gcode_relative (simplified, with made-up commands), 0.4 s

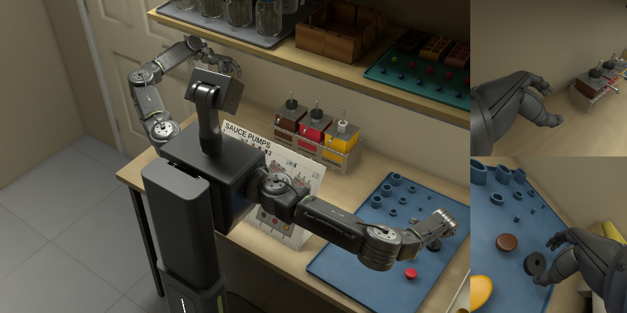R 433 -572 50, 0 0 -100, 100 10 0, 59, tips 12 3 105, 20 75 105, 5 75 105, -9 33 55, -18 33 50. L 580 357 244, -16 -62 -77, -97 26 0, 49, tips 13 -8 104, 20 -70 106, 5 -70 106, -8 -34 55, -18 -33 50. Base. Camera -767 -805 1391, 56 50 -66, 62 -78 -6

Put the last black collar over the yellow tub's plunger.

T1 G91 G1 X-2.5 Y1.6 Z-8.6 A0.0 B0.0 C0.0 S59.4
T2 G91 G1 X0.0 Y0.0 Z0.0 A0.0 B0.0 C0.0 S48.8
